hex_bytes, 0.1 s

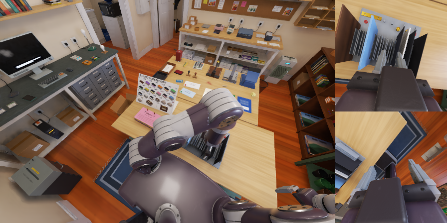R 520 612 -36, 1 100 0, 39 0 -92, 94. L 270 694 311, 26 84 47, 89 -2 -45, 30. Base. Head 33 54. Camera 918, 0 81 59, 100 0 0

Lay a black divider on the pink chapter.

7FD8057FF80080080000076C86F7D27D47EA853AFA800800800800800
